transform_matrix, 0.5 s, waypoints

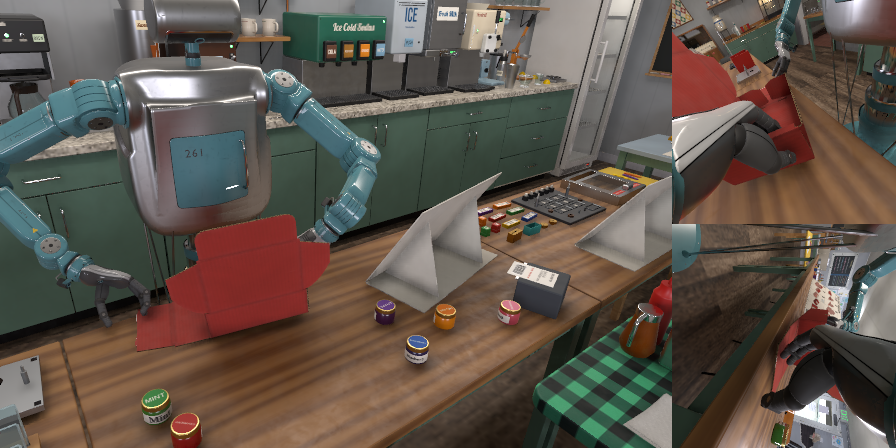R 297 -287 26, 77 2 -64, 2 100 6, 62, tips 15 9 125, 21 86 125, 4 85 125. L 388 104 79, -33 1 -94, 3 100 0, 4, tips 13 -37 124, 21 -54 125, 3 -57 125. Base. Camera 1282 -382 706, -74 51 -44, 55 83 4
right matrix: -0.641 0.017 0.767 0.297 0.054 0.998 0.023 -0.287 -0.766 0.056 -0.641 0.026; gripper: 0.062; thumb: 0.015 0.009 0.125; index: 0.021 0.086 0.125; middle: 0.004 0.085 0.125
left matrix: -0.943 0.030 -0.331 0.388 0.028 1.000 0.011 0.104 0.331 0.001 -0.944 0.079; gripper: 0.004; thumb: 0.013 -0.037 0.124; index: 0.021 -0.054 0.125; middle: 0.003 -0.057 0.125
base: 0.000 0.000 0.000

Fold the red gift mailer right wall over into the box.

right matrix: -0.642 0.018 0.766 0.297 0.052 0.998 0.020 -0.287 -0.765 0.053 -0.642 0.025; gripper: 0.060; index: 0.022 0.083 0.125
left matrix: -0.919 0.022 -0.394 0.393 0.021 1.000 0.008 0.104 0.394 -0.001 -0.919 0.087; gripper: 0.000; thumb: 0.023 -0.066 0.111; index: 0.020 -0.037 0.117; middle: 0.005 -0.044 0.119
